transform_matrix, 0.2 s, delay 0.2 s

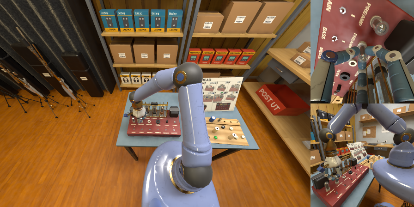R 404 260 101, 1 -1 -100, 100 -9 1, 14, tips 0 -14 146, 13 7 146, -14 8 146. Base. Head 0 52. Camera 15 151 792, 61 0 -79, 0 -100 0
matrix: 0.088 0.996 0.011 0.404 0.996 -0.088 -0.009 0.260 -0.008 0.012 -1.000 0.101; gripper: 0.014; thumb: 0.000 -0.014 0.146; index: 0.013 0.007 0.146; middle: -0.014 0.008 0.146
base: 0.000 0.000 0.000
head: 0.001 0.909

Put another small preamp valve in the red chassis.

matrix: 0.089 0.996 0.011 0.404 0.996 -0.089 -0.009 0.260 -0.008 0.012 -1.000 0.096; gripper: 0.000; thumb: 0.000 0.002 0.137; index: -0.008 -0.003 0.133; middle: 0.009 -0.004 0.131
